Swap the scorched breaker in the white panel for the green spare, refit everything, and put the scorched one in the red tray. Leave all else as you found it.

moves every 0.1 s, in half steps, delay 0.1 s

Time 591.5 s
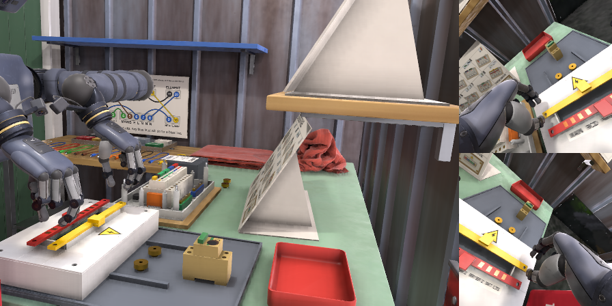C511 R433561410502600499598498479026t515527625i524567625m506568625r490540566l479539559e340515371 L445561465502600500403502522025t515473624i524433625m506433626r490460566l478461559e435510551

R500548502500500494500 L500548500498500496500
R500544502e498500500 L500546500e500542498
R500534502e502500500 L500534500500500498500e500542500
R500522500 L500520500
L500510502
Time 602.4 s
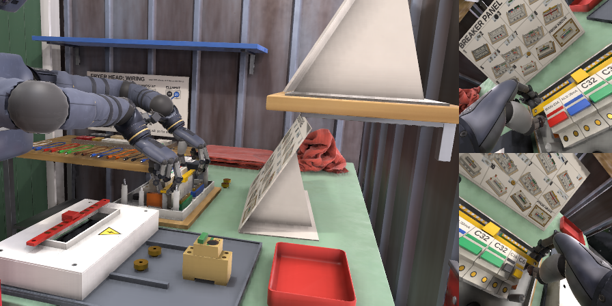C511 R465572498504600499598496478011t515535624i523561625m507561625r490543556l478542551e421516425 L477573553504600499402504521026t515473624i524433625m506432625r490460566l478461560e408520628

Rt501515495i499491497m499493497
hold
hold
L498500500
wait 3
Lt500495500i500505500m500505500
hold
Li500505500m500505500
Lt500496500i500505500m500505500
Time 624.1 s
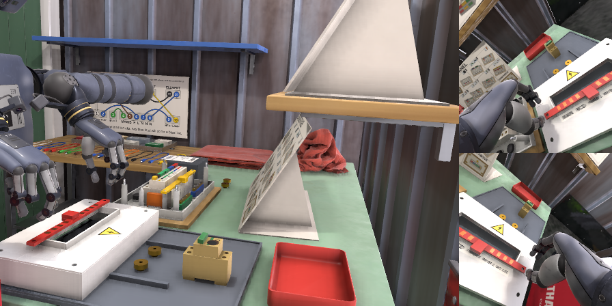C511 R423558412504600499597496478026t515526624i524567626m506568626r490540566l479539560e330516372 L435558468504600499403504522026t515473624i524433626m506433626r490460566l478461560e435513551

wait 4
L500500502
hold
hold
hold
R500508502 L500508500
R498518502 L500520500
R498536502500498500500 L500536500
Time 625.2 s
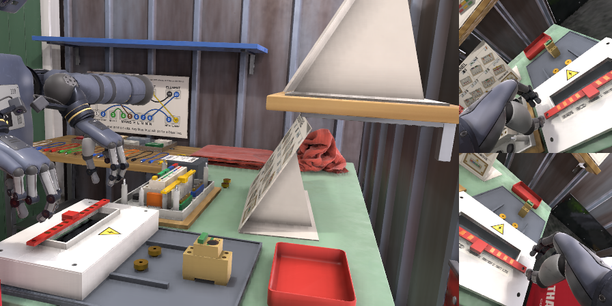C511 R423560412504600499597496478026t515526624i524567626m506568626r490540566l479539560e330516372 L435560469504600499403504522026t515473624i524433626m506433626r490460566l478461560e435514552

R498546500 L498546500500498500500
R498548500e498498500 L498548500e500520498
R498540500e502500502 L500540500
R500526502 L500528500
R500514502 L500514500
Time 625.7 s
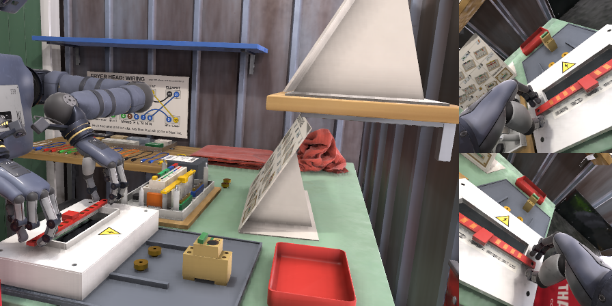C511 R423571412504600499598496479026t515526624i524567626m506568626r490540566l479539560e330516372 L435571468504600499402504521026t515473624i524433626m506433626r490460566l478461560e435519551

R500506500 L500504502
hold
L500500500
Rt500505500i500495500m500495500 L500500500t500496500i500505500m500505500
Ri500494500m500494500 Lt500495500i500506500m500506500
Rt500505500i499494500m500494500 Li500506500m500506500
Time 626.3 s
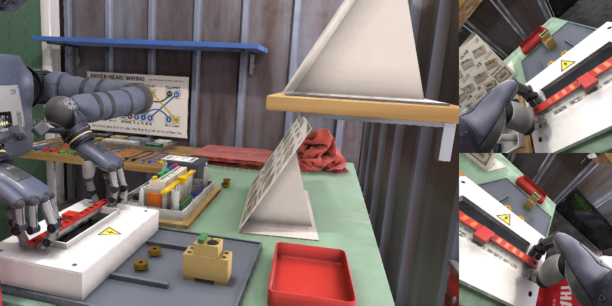C511 R423572412504600499598496479022t515528625i524565626m506565626r490540566l479539560e330516372 L435572468504600499402504521022t515472624i524435626m506435626r490460566l478461560e435519551

Rt500505500i499496500m500495500 Lt500496500i500504499m500504499
Rt500503499i499497499m500498499 Lt500498500i500501499m500501499
Rt501513496i499493498m499494497r500500498l500500498 Lt501489497i499506498m500506497r500500499l501500499
Rt502522492i498489496m499490495r500500497l501500497 Lt502478492i498511496m499511495r500500497l501500497
Rt502522492 Lt503473488i498514495m499514494
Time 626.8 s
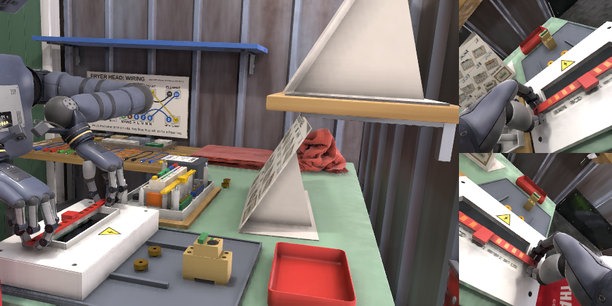C511 R423572412504600499598496479012t516533624i523560625m506560625r490540565l478539559e330516372 L435572469504600499402504521012t515467624i523440625m506440625r490460565l479461559e435519551

Ri498488496m500489496r500500497l501501497 Lt503475489m499513494r500500497l501500497
Rr500500497 Lt502476490r500500497l501500497
Rt502519493i499489496m500490496l501500498 Lt502478491
Rt501518494i499490497m499492496r500500497l500500498 Lt502479492i498512496m500512495r500500497l500500498
Rt501515495i499492497m499493497l500500498 Lt502480493i498511497m500510496r500500497l500500498
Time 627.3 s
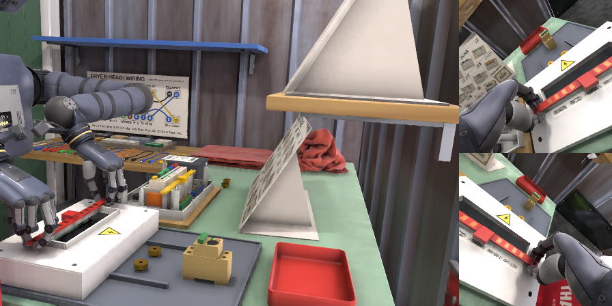C511 R423572412504600499598496479011t515533624i523559625m507559625r490540561l479540554e330516372 L435572469504600499402504521010t515466624i524441625m506441625r490460560l479461554e435519551

Rt501512496i499494498m499495498r500501497l500500498 Lt501483494i498509497m500509496
R500498500t501510497l500501498 L500498500t501485495i498508497m500508497r500499498l500499498
R500496500t501509497i500495498m500496498r500501498 L500496500t501487496i499507498m500506498
R500492500 L500492500t501489497i499506498
R500488500r499501499l500501499 L500488500r499499499l500499499
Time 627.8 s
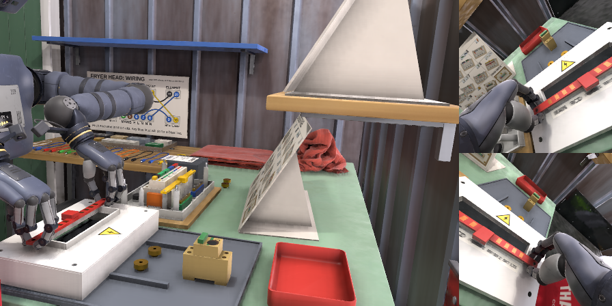C511 R423571412504600499598495479012t515533624i524559625m506560625r490541557l479541552e330516372 L435571468504600499402504521011t515467624i524441625m507441625r490459558l479460552e435519551

R498478502t501513496i499494498m500495498 L498478500t501489497i499505498m499505498
R498468502t501516495i498492498m499493497 L498468500t501490497l500499499
R500456502t501517494i498492497r500501499 L500456500i499504499m499504498r500499499l500499499
R500452500t501517494i498491497m499492497 L500452500
R500460500r500501499 L500460502t501488496i499505498r500498499
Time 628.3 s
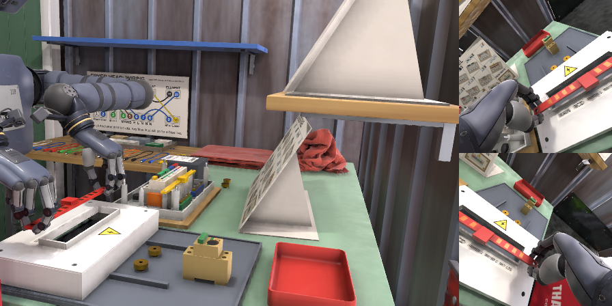C511 R423562412505600499598495479011t515533624i523559625m506560625r490542556l478542551e329515372 L435562468504600499402505521012t515467624i523441625m506441625r490458556l478458551e435515551

R500474500 L500474500i499506498m500506497
R500486500 L500486500t501487496i499507498m500507497e500488500
Rt501516495e502502502 Lt501484495i499509498m500508497e502490500
Lt501483494i499509497m500509496
Lm499508497
